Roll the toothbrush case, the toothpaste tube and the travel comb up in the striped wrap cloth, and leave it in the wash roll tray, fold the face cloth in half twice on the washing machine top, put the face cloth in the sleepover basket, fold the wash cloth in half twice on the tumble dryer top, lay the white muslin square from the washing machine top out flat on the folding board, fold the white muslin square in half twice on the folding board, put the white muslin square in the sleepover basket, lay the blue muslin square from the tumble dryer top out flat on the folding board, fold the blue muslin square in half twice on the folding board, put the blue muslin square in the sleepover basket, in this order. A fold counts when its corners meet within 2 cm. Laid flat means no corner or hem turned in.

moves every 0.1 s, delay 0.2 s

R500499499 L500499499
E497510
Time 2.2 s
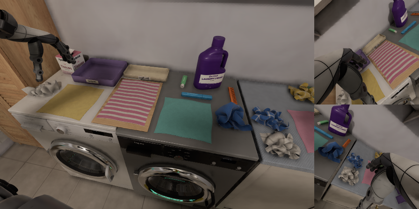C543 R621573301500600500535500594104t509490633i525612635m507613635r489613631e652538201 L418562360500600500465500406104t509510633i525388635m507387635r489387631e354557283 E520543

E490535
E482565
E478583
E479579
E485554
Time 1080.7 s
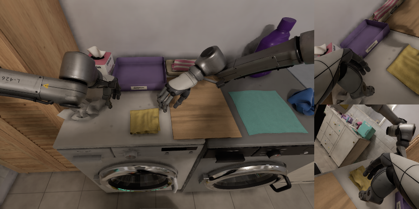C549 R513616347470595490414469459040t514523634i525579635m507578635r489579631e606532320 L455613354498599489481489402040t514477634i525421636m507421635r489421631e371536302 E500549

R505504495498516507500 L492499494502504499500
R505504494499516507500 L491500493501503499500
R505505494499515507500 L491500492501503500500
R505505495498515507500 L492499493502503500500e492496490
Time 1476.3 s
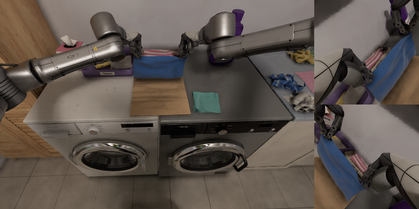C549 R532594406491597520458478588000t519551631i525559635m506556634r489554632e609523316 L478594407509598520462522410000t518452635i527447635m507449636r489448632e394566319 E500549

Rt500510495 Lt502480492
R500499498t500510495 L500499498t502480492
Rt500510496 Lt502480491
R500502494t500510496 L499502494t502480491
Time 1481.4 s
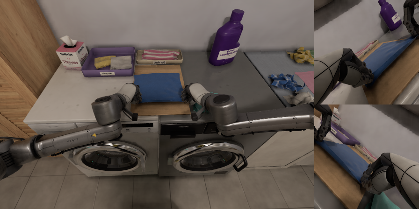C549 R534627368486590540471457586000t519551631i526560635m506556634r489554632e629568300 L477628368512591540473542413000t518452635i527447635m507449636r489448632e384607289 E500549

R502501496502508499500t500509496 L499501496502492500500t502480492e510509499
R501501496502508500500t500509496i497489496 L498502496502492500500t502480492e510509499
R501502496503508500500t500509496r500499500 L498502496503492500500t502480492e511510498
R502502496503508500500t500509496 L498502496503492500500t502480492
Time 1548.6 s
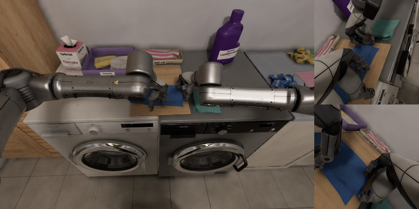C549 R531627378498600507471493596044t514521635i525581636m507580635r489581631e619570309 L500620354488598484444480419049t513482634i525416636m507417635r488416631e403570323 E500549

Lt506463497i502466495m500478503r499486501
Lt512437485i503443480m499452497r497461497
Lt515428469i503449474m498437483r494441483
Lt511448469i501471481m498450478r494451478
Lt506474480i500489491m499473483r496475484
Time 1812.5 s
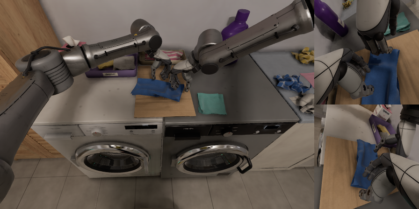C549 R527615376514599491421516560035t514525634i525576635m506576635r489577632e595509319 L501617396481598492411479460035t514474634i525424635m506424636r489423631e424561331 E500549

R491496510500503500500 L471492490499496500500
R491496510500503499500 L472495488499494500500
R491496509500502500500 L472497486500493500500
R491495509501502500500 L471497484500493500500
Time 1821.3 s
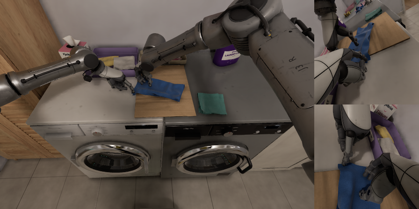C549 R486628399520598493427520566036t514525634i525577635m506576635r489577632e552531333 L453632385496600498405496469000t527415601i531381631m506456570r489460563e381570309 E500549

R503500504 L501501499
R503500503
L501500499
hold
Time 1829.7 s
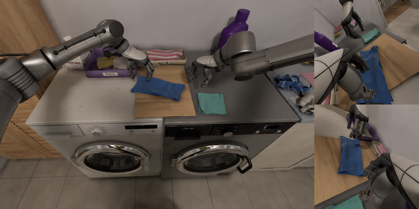C549 R545610379500600501435499576039t514523634i525578635m506579635r489579632e618516306 L482614392500600500400500502053t513484634i524415636m506414635r489416631e405563325 E500549

R503499495500499500500 L521508501500511500500t500492499i500506499m500503499
R503499495 L522508501501511500500t500498500i500501500m500501500
R503498495 L522508501501510500500t500496500i500503500m500502500
R502498495500499500500 L520509501500509500500t500502500i500499500r500501500
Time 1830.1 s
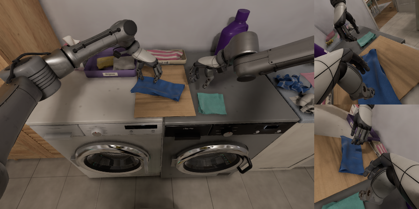C549 R547610377500600501435499576039t514523634i525578635m506579635r489579632e620515305 L491617393500600500402500518045t514480634i524419636m506418635r489418631e417565329 E500549

R502499495 L517512500500508500500
R503499495500498500500 L513516499501505500500
R503499495500498500500 L508520498501502500500m500499500
R501499496500498500500 L503516498
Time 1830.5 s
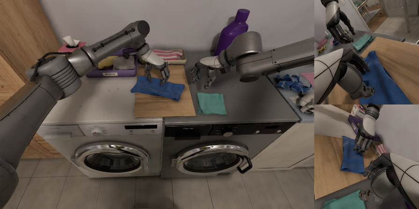C549 R548609376500600501434499575039t514523634i525578635m506579635r489579632e621515303 L500622394500600500405500531042t514478634i524420635m506420635r489419631e430566331 E500549

L500508498
hold
hold
hold
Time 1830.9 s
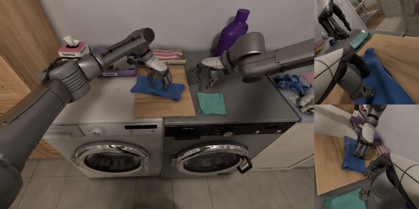C549 R549609375499600501432499573039t514523634i525578635m506579635r489579632e621514302 L502629394500600500406500533043t514479634i524420635m506419635r489419631e435569331 E500549

hold
hold
R498499499 L498499499
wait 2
L499498498
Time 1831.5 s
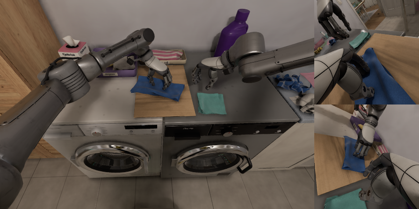C549 R549610375499600501432499573039t514523634i525578635m506579635r489579632e621514303 L502629394500600500406500533043t514479634i524420635m506419635r489419631e434569331 E500549

hold
hold
L499501498
L499503498
L499504498
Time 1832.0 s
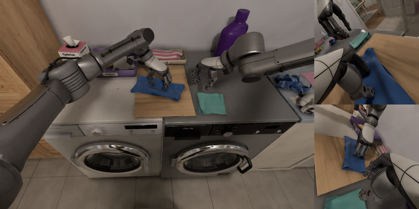C549 R549609375499600501432499573039t514523634i525578635m506579635r489579632e621514303 L502629394500600500406500533043t514479634i524420635m506419635r489419631e434569331 E500549

L499504498
L499504498
Li501499500
hold
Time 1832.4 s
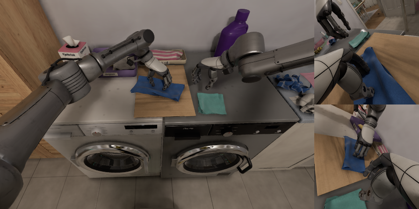C549 R549609375499600501432499574039t514523634i525578635m506579635r489579632e621514303 L502630394500600501406500533043t514479634i524420635m506419635r489419631e435570331 E500549

L498503499
Li500498501
L499503498500500500500t500500501m500500501
hold
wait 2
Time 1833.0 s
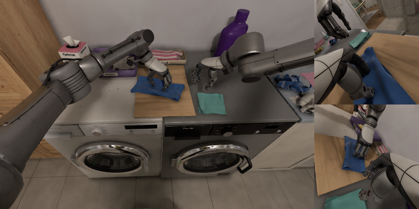C549 R549610375499600501432499573039t514523634i525578635m506579635r489579632e621514303 L502630395501600500406501533043t514479634i525420635m506419635r489419631e435570331 E500549

hold
Lt500499500i500501500m500502500r500501500
L498503498
Lm500501500r500503500
L498503498499500500500t501492499i500503500m500502500r500506500
L499503498499500499500t501486497i500507499m500504499
L499503498t502479495i499511498m500506498r500504500
Lt501482495i499511497m500506498r500503500
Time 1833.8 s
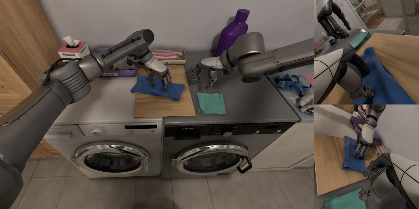C549 R549609375499600501432499574039t514523634i525578635m506579635r489579632e621514303 L502630395501600500406501533041t514478634i525421635m506421635r489422631e435570331 E500549

Lt500488497i499508498m500505499r500503500
L498502498t499494499i500506499m500504500r500503500
L498502498500500499500t499497500r500504500
Lt498500501i500502501m500502501r500504500
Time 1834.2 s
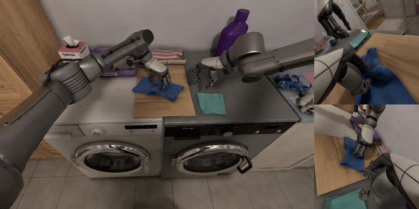C549 R549609375499600501432499574039t514523634i525578635m506579635r489579632e621514303 L502630394502600499406502533010t518457630i524433633m506428633r489427631e435570331 E500549

Lt498504502i500499501r500504500
Lt498506502m500500501r500503500
Lt498506502i501498501m500500501r500503500
Lt498505501i501497501
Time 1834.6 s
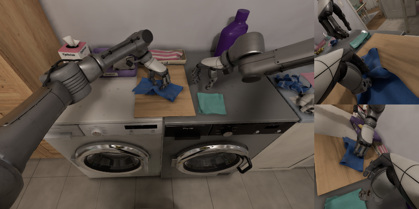C549 R549609375499600501432499574039t514523634i525578635m506579635r489579632e621514303 L502630394503600499406503533007t518456631i524435633m506431633r489432632e435571331 E500549

Lt499505502
Lt499505502i500497501m500499501
Lt499505502
hold
Lr500501500
Lt499506501
L498504499499500498500
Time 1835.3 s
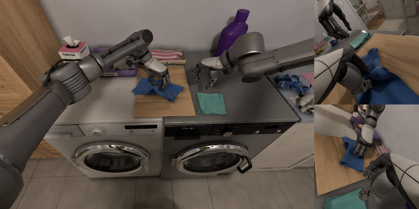C549 R549609375499600501432499574039t514523634i525578635m506579635r489579632e621514303 L502630394503600500406503533013t517461633i524433634m506431634r489435632e435571331 E500549

L498504499499500497500
L498503498499500497500
L498503498499500498500i500498501
Lt499505502
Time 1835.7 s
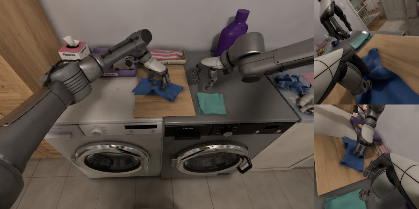C549 R549609375499600501432499573039t514523634i525578635m506579635r489579632e621514303 L502630395505600499406505533014t517462632i524432634m506431635r489436632e435571331 E500549

L499504498
hold
hold
L498504498
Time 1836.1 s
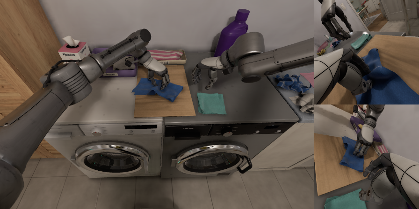C549 R549609375499600501432499573039t514523634i525578635m506579635r489579632e621514303 L502630395506600498406507533015t517462633i524431635m506430635r489436632e435571331 E500549

hold
L498504498500500499500
Lt499507501r500497500
L499503498499500499500t499506501m500499500r500496500
L499503498499500498500t499501501i500502500m500501500r500500499
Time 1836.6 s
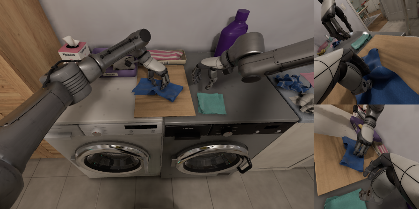C549 R549609375499600501432499573039t514523634i525578635m506579635r489579632e621514303 L502630395507600498406507533015t517461633i524431635m506430635r489436632e435571331 E500549

Lt500495499i500505498m500502499r500502500
L498503498t501489497i499509497m500504499
L499503498499500499500t501486495i499509497m500505498
Lt500490496r500501500
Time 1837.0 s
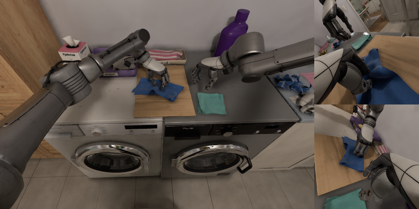C549 R549609375500600501432499573039t514523634i525578635m506579635r489579632e621514303 L502630395508600498406509533011t517460632i524434634m506431634r489435631e435571331 E500549

Lt500492498
Lt500493498m500502500r500501500
Lt499493498r500501500
Lt499495498i500505499r500502500
Lt500493498i500506499m500503500
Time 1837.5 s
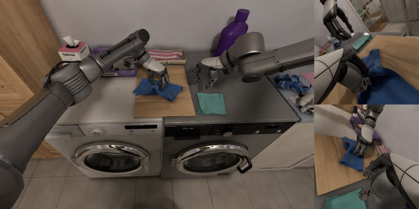C549 R549609375499600501432499574039t514523634i525578635m506579635r489579632e621514303 L502630395509600497406510533001t518453631i524437634m506434633r489436632e435572331 E500549

L499502497t500492497i499507498
Lt500491497i499507498m500503500r500502500
L498503498t500490496m500503499
Lt500490496
Lt500490496i499508497m500504499r500502499
Lt500490496
Lt500490496
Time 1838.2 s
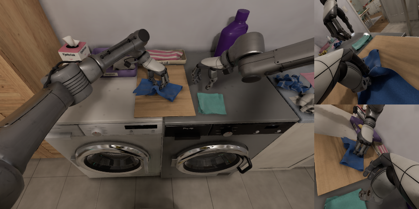C549 R549609375499600501432499573039t514523634i525578635m506579635r489579632e621514303 L502630395509600497406510533001t518454631i524438634m507436634r489438632e436572331 E500549

Lt500490496r500501500
Lt500490496
Lt500490496
Lt500490496
L499498498500500500500t500490496
L498496498t500490496
L498495497t500490496
L499492497t500490496
L499490497t500490496r500501500
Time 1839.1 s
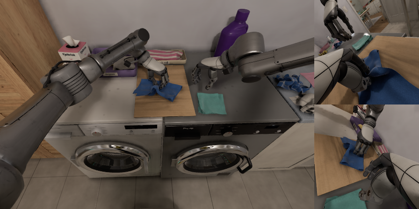C549 R549610375499600500432499573039t514523634i525578635m506579635r489579632e621514303 L502630395509599497406510533000t518454631i524438634m507437634r489439632e435571330 E500549

L499489498t500489496
L499489498t500489496
L499489498t500489496
L499491498t500489496i499509497
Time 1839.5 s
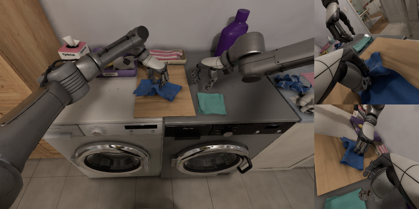C549 R549609375499600501432499574039t514523634i525578635m506579635r489579632e621514303 L502626394509600497406510533000t518454631i524438634m507437634r489439632e434570331 E500549

Lt500489496
Lt500489496m499504499
Lt500489496r500501500
Lt500489496
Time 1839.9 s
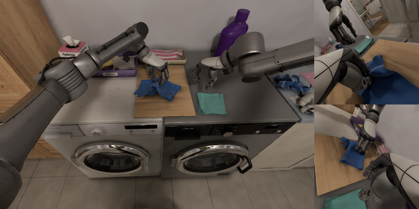C549 R549609375499600501432499574039t514523634i525578635m506579635r489579632e621514303 L502623394509600497406510533000t518453632i524438634m507436634r489440632e433569331 E500549

Lt500489495i499510497
Lt500488495m500504498r500501500
L499497498t500488495m500505498
L499491498501500501500t501488495
L499486498t501488495
L499483498501500501500t501488495r500501499
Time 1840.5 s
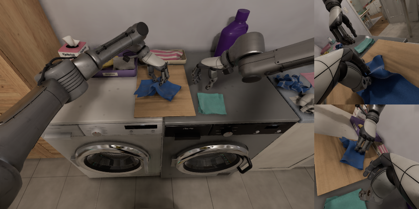C549 R549609375499600501432499573039t514523634i525578635m506579635r489579632e621514303 L502623394509600497406510533000t518454632i525438635m506437634r489441632e433569331 E500549

L499483499500500502500t501488495
L499483499t501487495
L500484498501500502500t501487495
L499484498t501487495i498510496
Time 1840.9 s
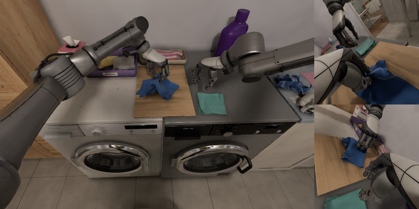C549 R549609375499600501432499573039t514523634i525578635m506579635r489579632e621514303 L502617394507600498406507533000t518454632i525438635m506437634r489441631e432566331 E500549

L499484498501500501500t501487495
L500484497500499501500t501487495e501489501
L500484495500497502500t501487495
L499484495500496502500t501487495
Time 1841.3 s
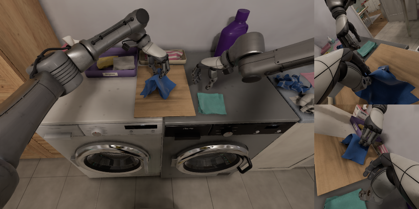C549 R549609375499600501432499574039t514523634i525578635m506579635r489579632e621514303 L502611394505600499406505533000t518454632i524438635m506437634r489442631e431563332 E500549

L498484495500496501500t501487494i499511496
L499484494500496501500t501487494
L499484494500496501500t501487494
L499484494501496501500t501487495
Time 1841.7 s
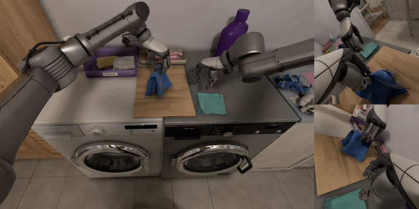C549 R549609375499600501432499573039t514523634i525578635m506579635r489579632e621514303 L502604393502600499404502528000t518453632i524438635m506437635r489442631e427559332 E500549

L499485495501496501500t501487495
L499485495500496501500t501487495
L499486495500496501500t501487495
L499491496t501487494
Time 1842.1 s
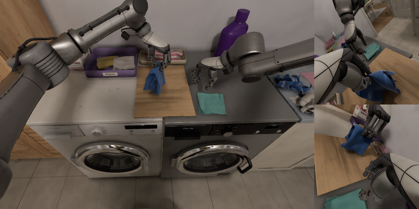C549 R549609375499600501432499573039t514523634i525578635m506579635r489579632e621514303 L502598391500600500402500522000t518454632i525438635m506437635r489442631e423557332 E500549

Lt501487494r500501500
Lt501487495
Lt501487495
Lt501487495
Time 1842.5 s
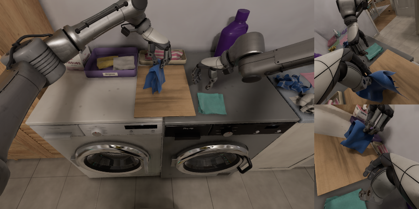C549 R549609375499600501432499574039t514523634i525578635m506579635r489579632e621514303 L502595390499600500402499519000t518454632i525438635m506437634r489442631e422555332 E500549

Lt501487494
Lt501487494
Lt501487495
L499499499t501487495
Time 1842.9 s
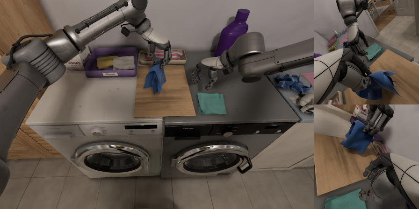C549 R549609375499600501432499573039t514523634i525578635m506579635r489579632e621514303 L502595390499600500402499519000t518454632i525438635m506437635r489442631e422555332 E500549

Lt501487495
Lt501487494
Lt501487494
Lt501487495
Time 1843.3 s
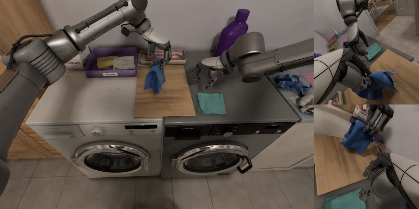C549 R549609375499600501432499574039t514523634i525578635m506579635r489579632e621514303 L502595390499600500402499519000t518454632i525438635m506437635r489442631e422555332 E500549

Lt501487495
Lt501487495
Lt501487495
Lt501487494
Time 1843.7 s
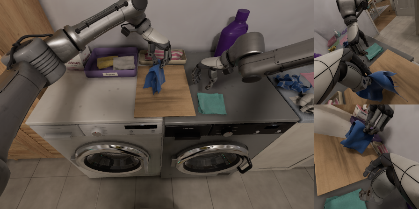C549 R549609375499600501432499574039t514523634i525578635m506579635r489579632e621514303 L502595390499600500402499519000t518454632i525438635m506437634r489442631e422555332 E500549

Lt501487494
Lt501487494
Lt501487495
Lt501487495
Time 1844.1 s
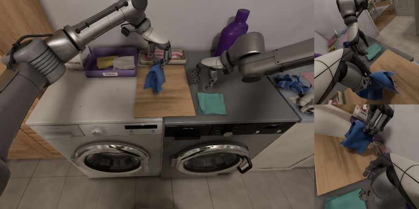C549 R549609375499600501432499574039t514523634i525578635m506579635r489579632e621514303 L502595390499600500402499519000t518454632i525438635m506437634r489442631e422555332 E500549

Lt501487495
L498498495500496500500t501487495
L497498491500490500500t501487495
L497498488500486500500t501487495e480501495
L496497487500485500500t501487494e478497494
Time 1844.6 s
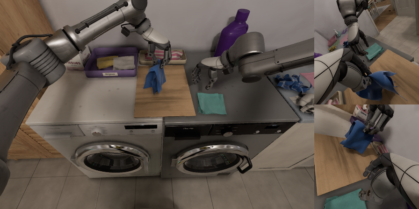C549 R549610375499600500432499574039t514523634i525578635m506579635r489579632e621514303 L502595390499600500401499517000t518454632i525438635m506437634r489442631e421555331 E500549

L497497487500485500500t501487494e482499495
L498498486500485500500t501487494
L498498486500486500500t501487495
L497497487500486500500t501487495
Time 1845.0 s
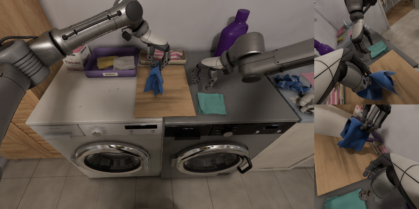C549 R549610375499600501432499573039t514523634i525578635m506579635r489579632e621514303 L501594385498600500400498495000t518454632i525438635m506437634r489442631e411555329 E500549

L497497487499486500500t501487495
L498498487499486500500t501487495
L497498487500485501500t501487495
L497498487500485501500t501487495
